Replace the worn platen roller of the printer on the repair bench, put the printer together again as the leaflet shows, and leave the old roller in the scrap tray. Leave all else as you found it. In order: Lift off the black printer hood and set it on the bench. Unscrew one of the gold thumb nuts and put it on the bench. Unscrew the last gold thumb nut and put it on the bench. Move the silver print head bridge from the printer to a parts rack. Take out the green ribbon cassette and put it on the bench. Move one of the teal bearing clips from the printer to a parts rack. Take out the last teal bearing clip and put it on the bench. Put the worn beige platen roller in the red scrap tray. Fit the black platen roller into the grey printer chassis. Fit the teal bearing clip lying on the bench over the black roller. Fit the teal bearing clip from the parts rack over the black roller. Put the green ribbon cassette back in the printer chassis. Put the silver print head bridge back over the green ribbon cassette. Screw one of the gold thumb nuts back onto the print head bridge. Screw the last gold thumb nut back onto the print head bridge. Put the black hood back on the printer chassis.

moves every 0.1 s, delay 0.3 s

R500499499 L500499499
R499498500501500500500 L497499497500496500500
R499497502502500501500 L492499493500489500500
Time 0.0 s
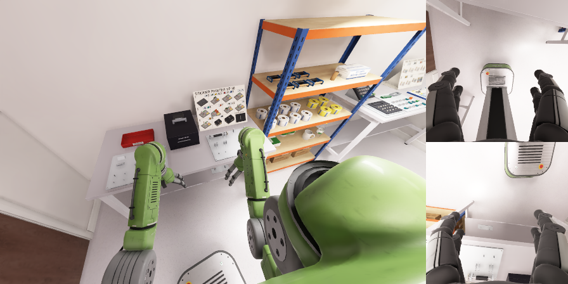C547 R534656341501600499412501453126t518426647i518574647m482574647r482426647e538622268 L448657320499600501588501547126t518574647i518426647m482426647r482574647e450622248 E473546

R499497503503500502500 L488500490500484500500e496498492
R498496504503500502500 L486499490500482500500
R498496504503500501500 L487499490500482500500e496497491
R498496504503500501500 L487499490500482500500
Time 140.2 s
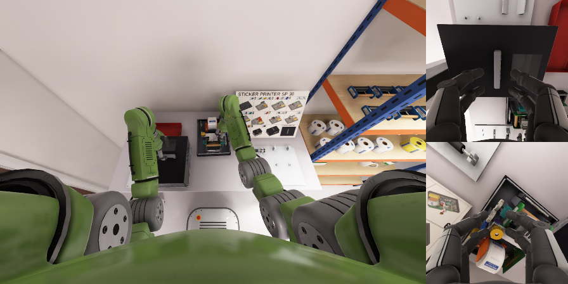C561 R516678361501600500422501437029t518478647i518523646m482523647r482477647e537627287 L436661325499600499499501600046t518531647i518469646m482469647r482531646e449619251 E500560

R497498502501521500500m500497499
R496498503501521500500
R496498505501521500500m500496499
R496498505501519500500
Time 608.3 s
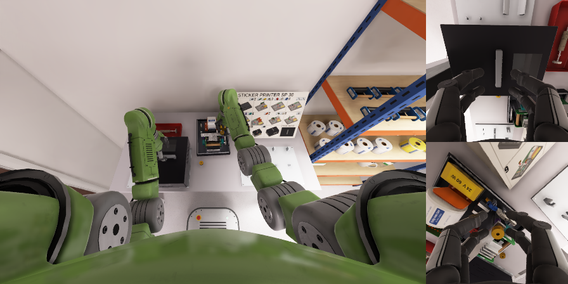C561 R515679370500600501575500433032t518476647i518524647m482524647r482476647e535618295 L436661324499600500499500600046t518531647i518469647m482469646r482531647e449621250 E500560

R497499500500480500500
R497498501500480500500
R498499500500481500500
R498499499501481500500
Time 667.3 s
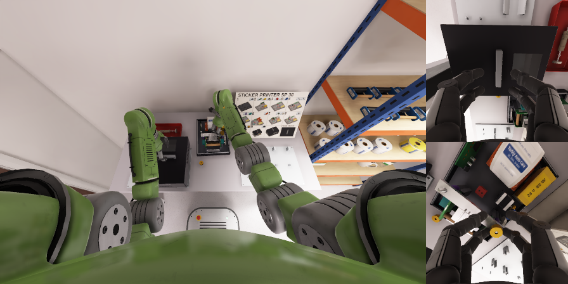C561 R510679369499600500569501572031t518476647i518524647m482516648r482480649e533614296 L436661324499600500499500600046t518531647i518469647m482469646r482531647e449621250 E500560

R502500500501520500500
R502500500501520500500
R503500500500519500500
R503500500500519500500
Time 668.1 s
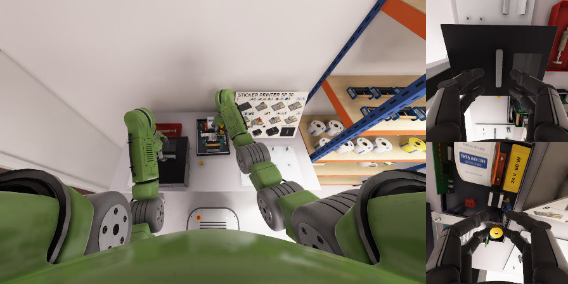C561 R512679370498600501596501526031t518476647i518524647m482516648r482480649e534615296 L436661324499600500499500600046t518531647i518469647m482469646r482531647e449621250 E500560

R503499499501520500500
R503499499500520500500
R503499499500520500500
R503499499500519500500
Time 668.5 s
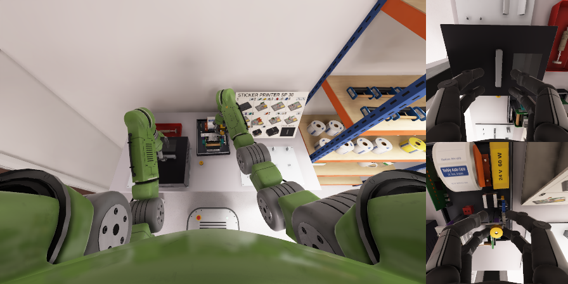C561 R513679370499600501600501499031t518476647i518524647m482516648r482480649e534616296 L436661324499600500499500600046t518531647i518469647m482469646r482531647e449621250 E500560

R503499499500519500500
R503499498500520500500
R502499498500520500500
R502499498500519500500
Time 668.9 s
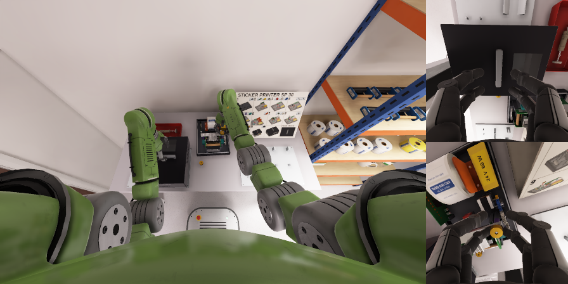C561 R514679370499600501596502471031t518476647i518524647m482516648r482480649e535618296 L436661324499600500499500600046t518531647i518469647m482469646r482531647e449621250 E500560

R502499498500519500500
R502499498500520500500
R502499498500520500500
R502499498500520500500
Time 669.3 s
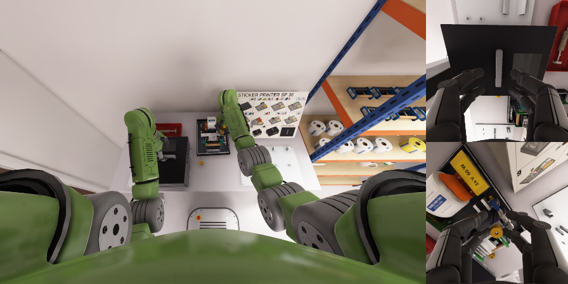C561 R515679370499600501584501446031t518476647i518524647m482516648r482481649e535619295 L436661324499600500499500600046t518531647i518469647m482469646r482531647e449621250 E500560

R502499498500519499500
R502499497500519499500
R502499497500519500500
R501499498500516500500
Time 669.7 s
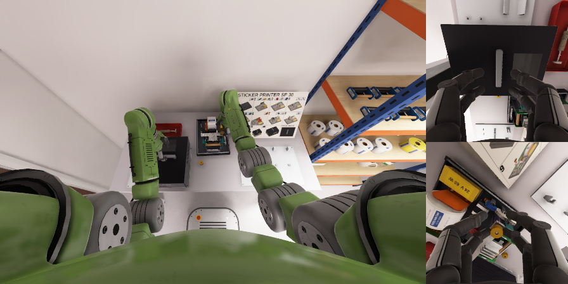C561 R516679369499600501565501424031t518476647i518524647m482517648r482481649e536620294 L436661324499600500499500600046t518531647i518469647m482469646r482531647e449621251 E500560

hold
R500499500501502500500
hold
hold
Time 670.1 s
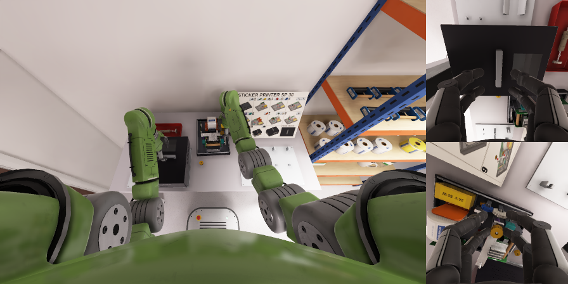C561 R517679368500600501544501410031t518476647i518524647m482517648r482481649e536621294 L436661324499600500499500600046t518531647i518469647m482469646r482531647e449621251 E500560

Rm500498500r500505499
Rm500499500r500501500
Rt500499500i500501500m500501500r500499500
R500500499500500500500t500498500i500502500m500500499r500498500
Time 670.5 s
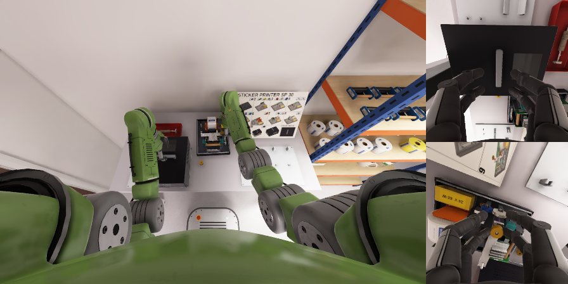C561 R517679368500600502542501409031t518476647i518524647m482517648r482481649e536621293 L436661324499600500499500600046t518531647i518469647m482469646r482531647e449621251 E500560

Rt500497500i500503500m500501499r500497500
Rr500497500
R501499499t500501500i500500499m500501500
Rt500502500i500498500
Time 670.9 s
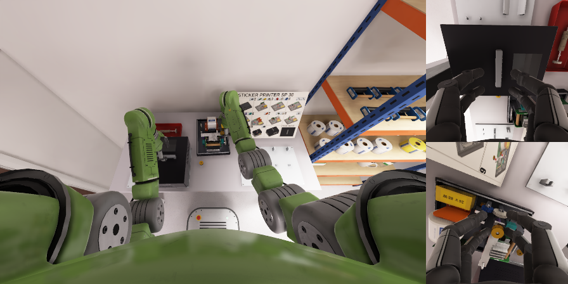C561 R516679368500600501542501409034t518475647i518525647m482520648r482480649e536621293 L436661324499600500499500600046t518531647i518469647m482469646r482531647e449621250 E500560

hold
Rm500501500
Rm500505499r500496498
Rm500504499r500497498
hold
Rr500500499
R500501499
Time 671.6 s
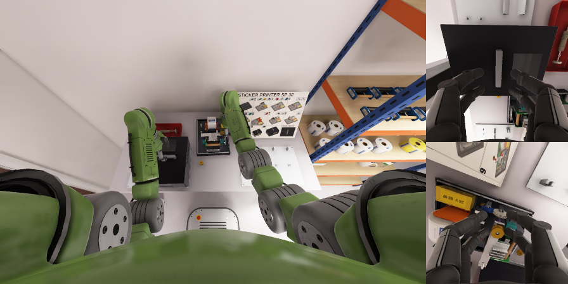C561 R517679368500600502542501409033t518476647i518524647m482522648r482477648e536621293 L436661324499600500499500600046t518531647i518469647m482469646r482531647e449621250 E500560

hold
R500501498
R500501498
R500502498
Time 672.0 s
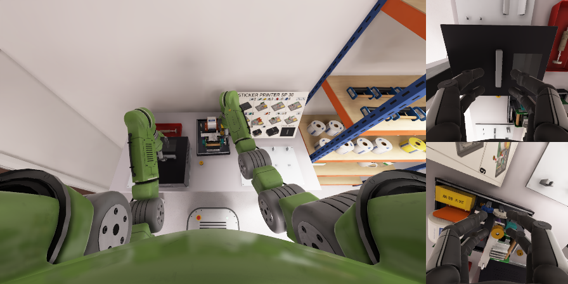C561 R517679368500600501542501409032t518476647i518524647m482525647r482476646e536621293 L436661324499600500499500600046t518531647i518469647m482469646r482531647e449621250 E500560

R500502499
R500502499m500499500
hold
hold
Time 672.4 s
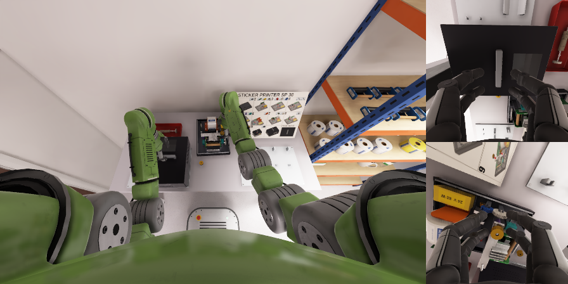C561 R516680368500600501542501409032t518476647i518524647m482525647r482476646e536622293 L436661324499600500499500600046t518531647i518469647m482469646r482531647e449621250 E500560

hold
Rt500505500i500495500m500494500r500504500
hold
Rt500505500i500495500m500494500r500504500
Rt500505500i500495500m500494500r500504500
Rt500505500i500495500m500499499r500504500
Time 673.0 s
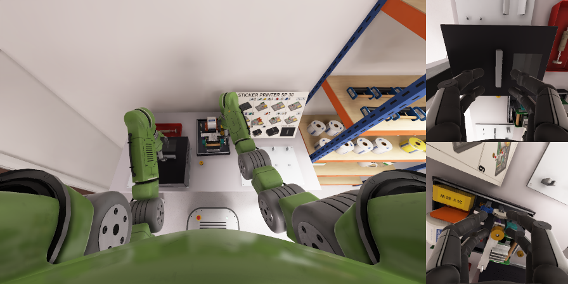C561 R516681368500600502542501409030t518477647i518523647m482523647r482476646e536622293 L436661324499600500499500600046t518531647i518469647m482469646r482531647e449621250 E500560

Rt500505500i500495500m500500499r500504500
Rt500505500i500495500r500499500
Rt500505500i500495500r500499500
Rt500505500i500495500
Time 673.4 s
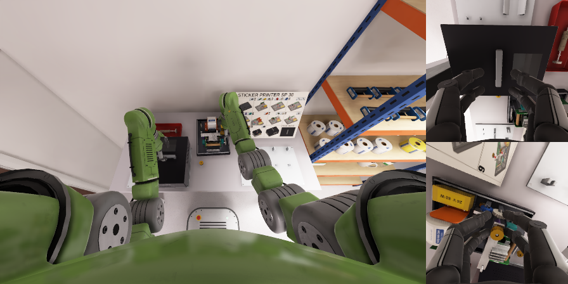C561 R516681368500600502542501409017t518484647i518517647m482519647r482481647e536622293 L436661324499600500499500600046t518531647i518469647m482469646r482531647e449621250 E500560

Rt500505500i500495500
Rt500505500i500495500
Rt500504500i500495500
Rt500503498i500494497m500493498r500507498
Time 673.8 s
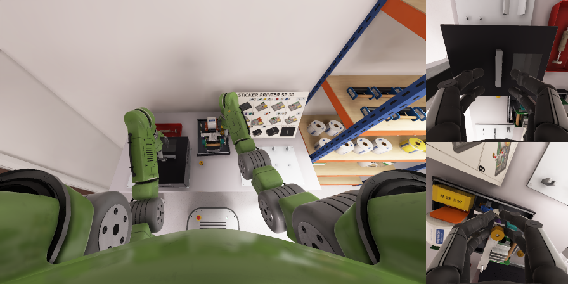C561 R516681368500600501542501409005t518490647i518511647m482520647r482480647e536622293 L436661324499600500499500600046t518531647i518469647m482469646r482531647e449621250 E500560

Rt500514491i500478487m500477490r500524490
Rt500525482i500464473m500461477r500539477
Rt500532476i500457462m500453466r500547466
Ri500457463r500546467
Rt500530478m500454468
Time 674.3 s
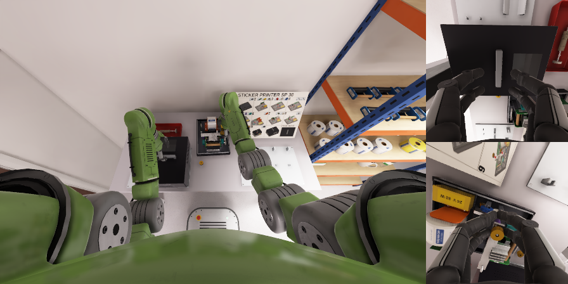C561 R516681368500600502542501409000t518495645i518506645m482517646r482483646e536622293 L436661324499600500499500600046t518531647i518469647m482469646r482531647e449621250 E500560

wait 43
R501498498500501500500
R501498497500505500500
R501498497500508500500
R501498497500509501500
R501498497500509501500
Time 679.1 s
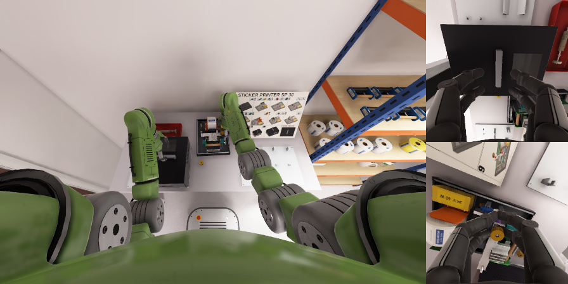C561 R516681368501600502542501409000t518496644i518505645m482517645r482483645e536622293 L436661324499600500499500600046t518531647i518469647m482469646r482531647e449621250 E500560

R501498497500509500500
R501498498500509500500
R501498498500508500500
R501498498500508500500
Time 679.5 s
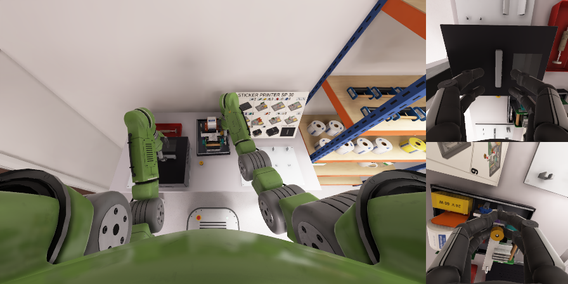C561 R517681367500600501530501405000t518496644i518505645m482516645r482483645e537623292 L436661324499600500499500600046t518531647i518469647m482469646r482531647e449621250 E500560

R501498497500509500500
R501498497500509501500
R501498497500509501500
R501498497500509500500
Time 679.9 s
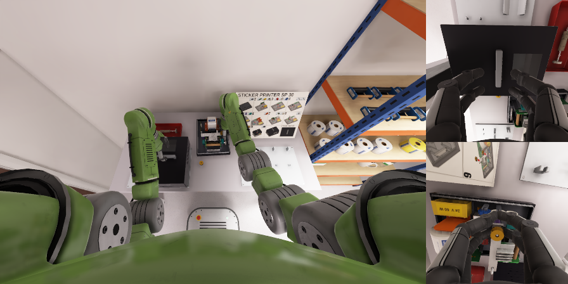C561 R517681367501600501519501402000t518496644i518505645m482516645r482483645e537623292 L436661324499600500499500600046t518531647i518469647m482469646r482531647e449621250 E500560

R501498497500509500500
R501498497500509500500
R501498497500509500500
R501498497500508500500
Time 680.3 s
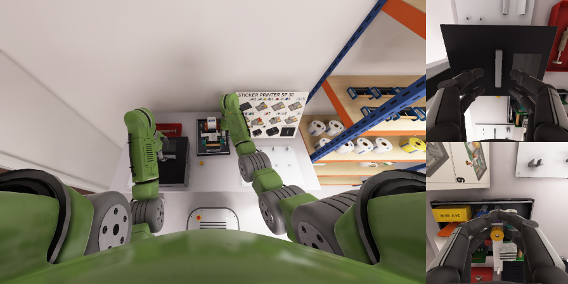C561 R517681366501600501506501400000t518496644i518505645m482516645r482483645e537624291 L436661324499600500499500600046t518531647i518469647m482469646r482531647e449621250 E500560

R501498497500508501500
R501498497500509501500
R500498497500509500500
R500498497500509500500
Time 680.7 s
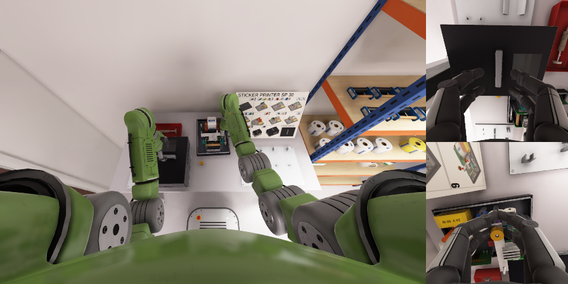C561 R517681365501600501493501400000t518496644i518505645m482516645r482483645e537624290 L436661324499600500499500600046t518531647i518469647m482469646r482531647e449621250 E500560

R500498498500509500500
R501498498500507501500
R501498498500504500500
hold
